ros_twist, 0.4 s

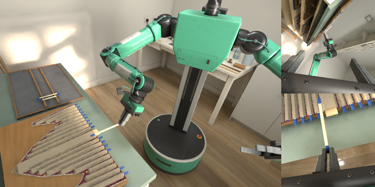R 664 -184 78, 43 -24 -87, -48 -88 0, 7. L 566 337 127, 26 -96 -8, 57 8 82, 110. Base. Camera 1128 102 628, -75 -33 -57, -46 89 8

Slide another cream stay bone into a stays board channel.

right_twist: {linear: {x: 0.033, y: 0.225, z: -0.004}, angular: {x: -0.01, y: -0.01, z: -0.03}}
right_gripper: {position: 0.000}
left_twist: {linear: {x: 0.000, y: 0.001, z: 0.000}, angular: {x: 0.00, y: 0.00, z: 0.00}}
left_gripper: {position: 0.110}
cmd_vel: {linear: {x: 0.000, y: 0.000}, angular: {z: 0.000}}
